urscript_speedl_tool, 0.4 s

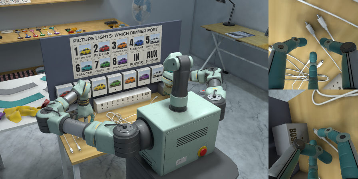R 258 886 1621, 20 77 61, -25 64 -73, 28, tips 0 28 100, 16 10 146, -17 9 146. L -261 867 1194, 0 100 0, -98 0 21, 32, tips 0 25 146, 21 -12 146, -21 -12 147. Base. Camera 924, 0 47 88, 100 0 0

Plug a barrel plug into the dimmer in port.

speedl(in_tool([0.001, 0.020, 0.023, 0.02, -0.02, -0.01]), a=5) # right
rq_move(204) # right
set_thumb([0.000, 0.001, 0.003]) # right
set_index([0.000, 0.000, 0.000]) # right
set_middle([0.000, 0.000, 0.000]) # right
speedl(in_tool([0.000, 0.000, 0.000, 0.00, 0.00, 0.00]), a=5) # left
rq_move(195) # left
set_thumb([0.000, 0.000, 0.000]) # left
set_index([0.000, 0.000, 0.000]) # left
set_middle([0.000, 0.000, 0.000]) # left
set_base([0.000, 0.000, 0.000])
